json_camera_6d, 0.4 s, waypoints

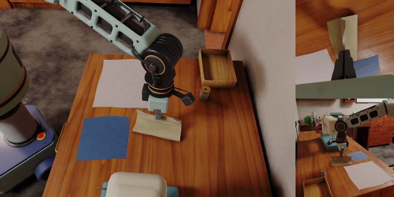R 31 60 706, 0 67 74, -17 73 -66, 1. Camera 633, -1 -61 -79
{"arm": {"position": [0.031, 0.060, 0.706], "rotation": [0.986, 0.128, -0.111, -0.169, 0.729, -0.663], "gripper": 0.001}}

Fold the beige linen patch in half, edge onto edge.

{"arm": {"position": [0.025, 0.078, 0.668], "rotation": [0.985, 0.132, -0.109, -0.172, 0.734, -0.657], "gripper": 0.000}}
